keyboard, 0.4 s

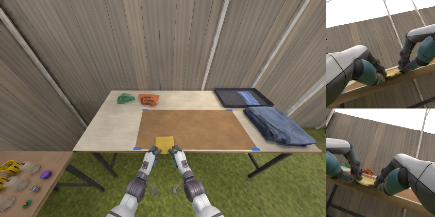R 59 731 363, -38 57 73, 0 -79 62, 0, tips 19 52 153, 35 62 155, 5 67 155. L -36 736 362, 40 54 74, 0 81 -58, 0, tips 20 -52 154, 35 -65 155, 6 -67 155. Base. Head 0 42. Camera 1552, 0 67 74, 100 0 0

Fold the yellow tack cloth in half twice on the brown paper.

R> d1 r10 w6 k3 L> d1 r14 w7 k4 index 0 -1 1
